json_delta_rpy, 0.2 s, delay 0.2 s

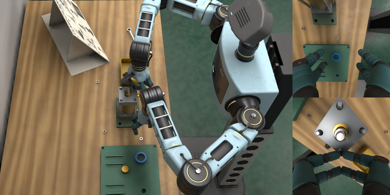R 415 -67 149, 0 0 -100, 69 -73 0, 3, tips 19 -9 108, 19 10 108, -19 6 107, -19 -6 107. L 386 132 154, 0 -1 -100, -100 0 0, 76, tips 19 46 131, 19 -46 131, -19 -46 131, -19 46 131. Base. Camera 497 816 1447, -7 -54 -84, -100 6 5

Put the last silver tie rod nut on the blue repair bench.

{"right": {"position": {"x": 5.5, "y": -0.8, "z": 1.2}, "rotation": {"roll": -0.5, "pitch": 0.0, "yaw": 15.6}, "grip": 0.00, "thumb": {"thumb_x": 0.0, "thumb_y": 1.1, "thumb_z": -0.9}, "index": {"index_x": 0.0, "index_y": -2.0, "index_z": -0.9}, "middle": {"middle_x": 0.0, "middle_y": -1.4, "middle_z": -1.1}, "ring": {"ring_x": 0.0, "ring_y": 1.1, "ring_z": -1.0}}, "left": {"grip": 0.67}}
